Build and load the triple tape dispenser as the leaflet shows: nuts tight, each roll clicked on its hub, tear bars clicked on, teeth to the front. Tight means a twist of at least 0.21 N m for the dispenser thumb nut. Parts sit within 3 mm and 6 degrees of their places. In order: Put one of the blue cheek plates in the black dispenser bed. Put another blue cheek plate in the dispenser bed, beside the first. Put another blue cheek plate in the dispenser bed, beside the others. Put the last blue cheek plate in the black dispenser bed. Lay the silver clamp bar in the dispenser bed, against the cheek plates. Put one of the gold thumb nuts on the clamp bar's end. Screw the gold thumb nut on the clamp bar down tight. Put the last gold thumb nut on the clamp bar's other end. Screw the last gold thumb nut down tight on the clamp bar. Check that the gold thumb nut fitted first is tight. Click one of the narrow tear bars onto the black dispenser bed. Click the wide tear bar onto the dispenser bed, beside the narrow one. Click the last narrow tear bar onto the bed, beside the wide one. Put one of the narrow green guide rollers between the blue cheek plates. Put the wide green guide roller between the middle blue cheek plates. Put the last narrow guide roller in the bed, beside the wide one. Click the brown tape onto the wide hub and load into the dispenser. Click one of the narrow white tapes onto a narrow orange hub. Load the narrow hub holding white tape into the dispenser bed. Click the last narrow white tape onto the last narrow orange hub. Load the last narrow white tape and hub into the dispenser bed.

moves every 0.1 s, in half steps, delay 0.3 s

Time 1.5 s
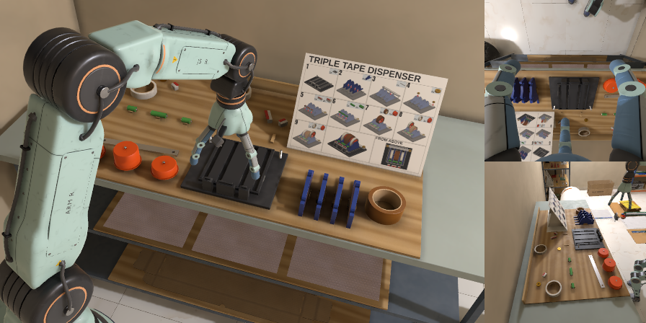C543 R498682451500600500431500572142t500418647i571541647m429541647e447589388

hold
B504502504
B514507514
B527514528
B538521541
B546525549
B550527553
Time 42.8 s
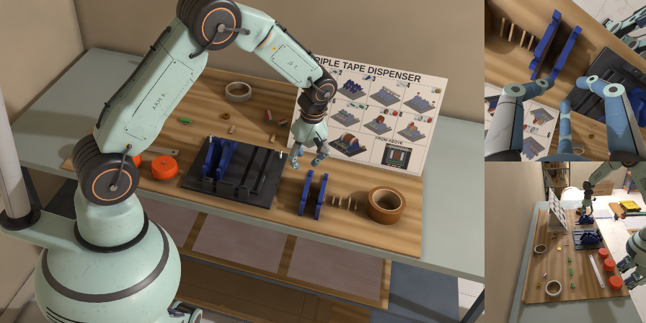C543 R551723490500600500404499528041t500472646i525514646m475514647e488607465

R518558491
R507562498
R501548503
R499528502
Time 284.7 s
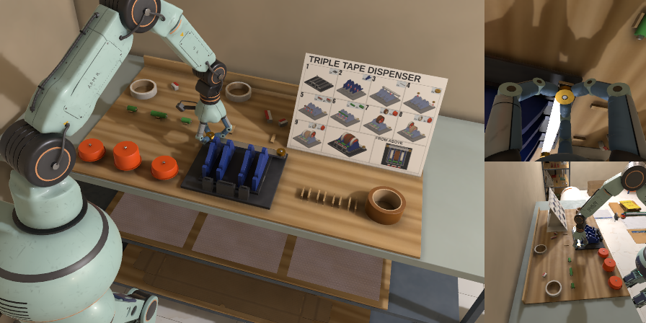C543 R483747540500600500562500578023t500479632i517509632m485509632e442618499

Rt500508496i488494492m511494493
Rt500507496i489495493m508495494
Rt500505497i491496495m506496496
hold
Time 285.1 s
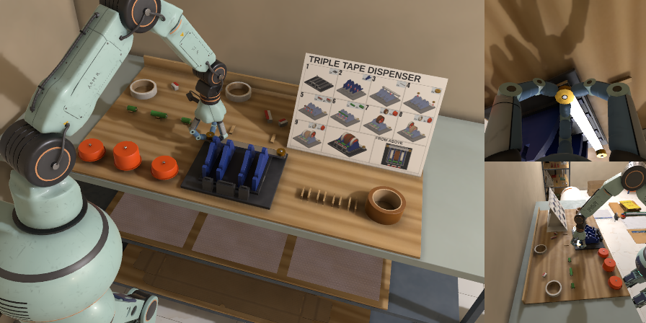C543 R483747540500600500596500529022t500479632i516509632m485509632e443618499

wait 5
Rt500503499i495498498m504498498
Rt500501500i499500500m501500500
Rt500498500i502501500m498501500
Rt500496500i503502500m496502500
Rt500496499i503502499
hold
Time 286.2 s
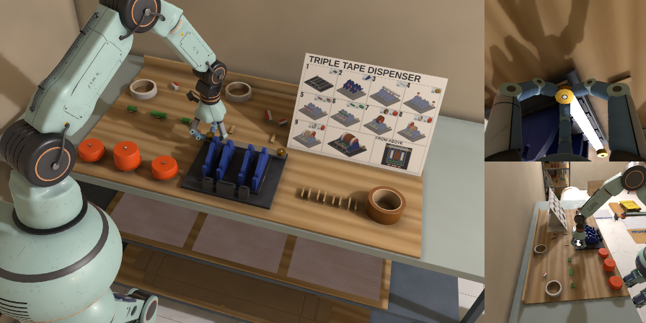C543 R483746540500600500596500529024t500479632i517510633m484509633e442618499

Rt500499500i502501500m497502500
hold
R500500500500476500500
R500500500500432500500m499501500
R499498502499402502500
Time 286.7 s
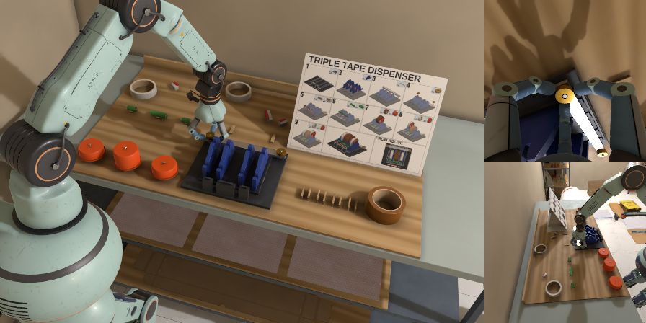C543 R483746539500600500596500529032t500474632i520512632m481511632e442618499

R499498502499392502500
R500500500500390500500
R500502500500392500500
R499500502500416500500
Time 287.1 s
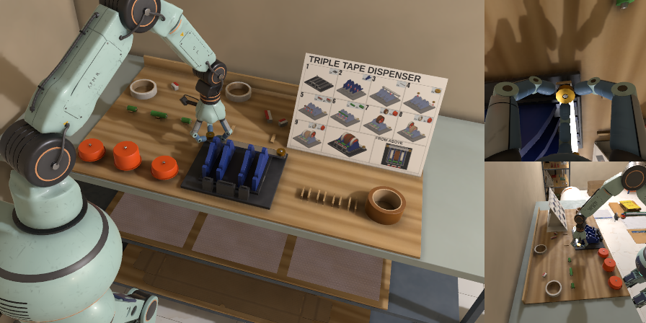C543 R483746540500600500574500567034t500475632i521512632m479512632e443618499

R499500502500460500500
R500500500
hold
hold
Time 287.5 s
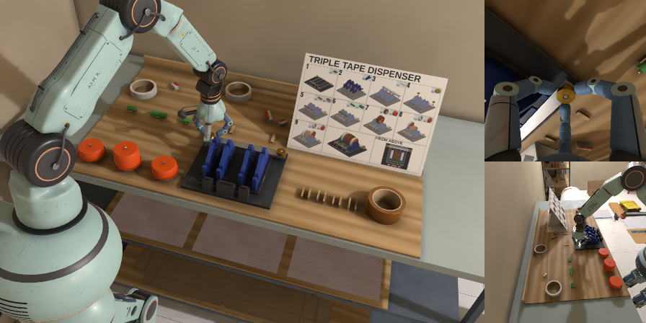C543 R482746540500600500508500600034t500475632i521512632m479512632e443618499

hold
hold
hold
R500502500
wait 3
